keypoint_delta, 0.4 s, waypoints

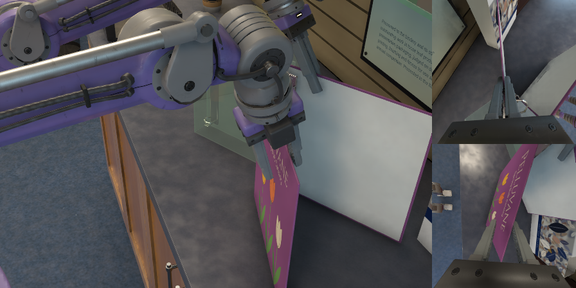R 96 475 593, 23 92 30, 90 -32 29, 35. L 184 477 822, 42 84 -33, -62 0 -79, 3. Camera 743, 0 60 80, 100 0 0

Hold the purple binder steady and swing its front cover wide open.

R414499493479492524488505499 L500499500502500504497500497
